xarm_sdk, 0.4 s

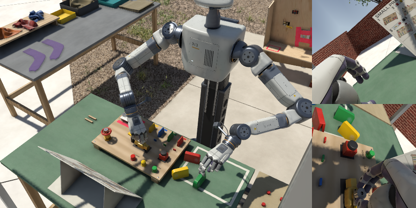R 550 -105 943, 0 0 -100, 50 86 0, 14, tips 14 32 123, 24 61 125, 6 61 124, -10 41 58, -22 41 53. L 590 274 1007, 48 -12 -87, -84 21 -50, 41, tips 15 -19 124, 24 -75 126, 7 -74 125, -10 -40 66, -22 -39 60. Base. Camera 1294 532 2013, -61 -44 -65, -57 82 -3
right.set_servo_cartesian([549.9, -104.5, 942.6, -179.8, -0.2, 149.7])
right.set_gripper_position(120)
right.move_thumb(13.6, 32.4, 123.5)
right.move_index(23.6, 61.1, 125.3)
right.move_middle(6.2, 60.8, 124.4)
right.move_ring(-9.9, 40.8, 57.8)
right.move_little(-21.5, 40.7, 52.6)
left.set_servo_cartesian([590.2, 274.2, 1007.3, -150.1, 0.1, -103.9])
left.set_gripper_position(361)
left.move_thumb(15.3, -18.8, 124.5)
left.move_index(23.6, -74.6, 125.5)
left.move_middle(6.5, -74.5, 125.4)
left.move_ring(-10.0, -40.3, 65.9)
left.move_little(-21.7, -38.7, 59.9)
base.move(0.0, 0.0, 0.0)

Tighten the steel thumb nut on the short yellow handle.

right.set_servo_cartesian([549.3, -102.4, 942.5, -179.9, 0.3, 101.0])
right.set_gripper_position(0)
right.move_thumb(16.9, 45.1, 119.7)
right.move_index(22.3, 54.8, 123.2)
right.move_middle(6.1, 56.3, 122.8)
right.move_ring(-9.8, 42.6, 55.9)
right.move_little(-21.3, 41.2, 51.5)
left.set_servo_cartesian([590.4, 274.9, 1007.0, -150.1, 0.1, -103.8])
left.move_thumb(15.3, -18.5, 124.5)
left.move_ring(-10.1, -40.4, 65.6)
left.move_little(-21.4, -38.7, 59.9)
